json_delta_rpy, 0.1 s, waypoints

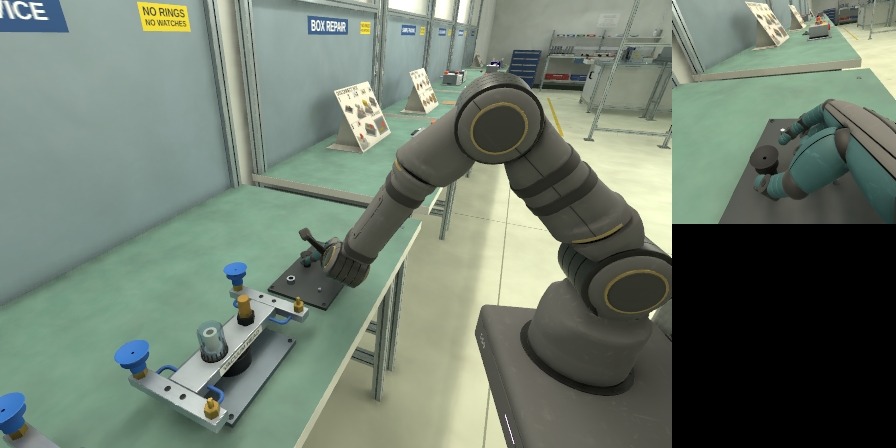R 514 -225 862, 72 -37 -59, -45 -89 1, 26, tips 13 12 104, 13 65 105, 5 36 62. Base. Camera 374 424 1301, 12 -87 -48, -99 -13 0

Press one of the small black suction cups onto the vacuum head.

{"arm": {"position": {"x": 8.0, "y": -4.0, "z": -5.8}, "rotation": {"roll": 0.5, "pitch": -0.2, "yaw": 0.6}, "grip": 0.26, "thumb": {"thumb_x": -1.0, "thumb_y": 0.7, "thumb_z": 0.0}, "index": {"index_x": -0.7, "index_y": 1.1, "index_z": -0.3}, "middle": {"middle_x": 0.0, "middle_y": 1.0, "middle_z": 0.1}}, "base": {"forward": -0.1, "left": 0.9, "turn_left": 0.0}}
